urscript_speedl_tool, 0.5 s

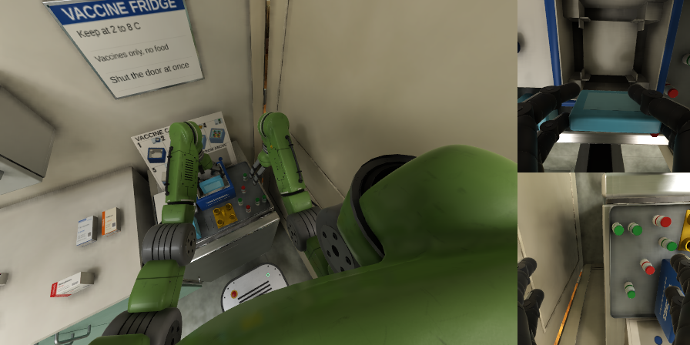R 44 605 407, 0 100 0, -90 0 -44, 126, tips 18 -74 147, 18 74 147, -18 74 147, -18 -74 147. L -223 624 389, 0 100 0, 90 0 44, 46, tips 18 31 147, 18 -31 147, -18 -41 150, -18 66 144. Base. Camera 1660, 0 83 56, 100 0 0

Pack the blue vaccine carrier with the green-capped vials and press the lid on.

speedl(in_tool([0.000, 0.000, 0.000, 0.00, 0.00, 0.00]), a=5) # right
rq_move(0) # right
set_thumb([0.000, 0.000, 0.000]) # right
set_index([0.000, 0.000, 0.000]) # right
set_middle([0.000, 0.000, 0.000]) # right
set_ring([0.000, 0.000, 0.000]) # right
speedl(in_tool([0.001, -0.006, 0.119, 0.00, 0.00, 0.00]), a=5) # left
rq_move(161) # left
set_thumb([0.000, 0.000, 0.000]) # left
set_index([0.000, 0.000, 0.000]) # left
set_middle([0.000, 0.000, 0.000]) # left
set_ring([0.000, 0.000, 0.000]) # left
set_base([0.000, 0.000, 0.000])
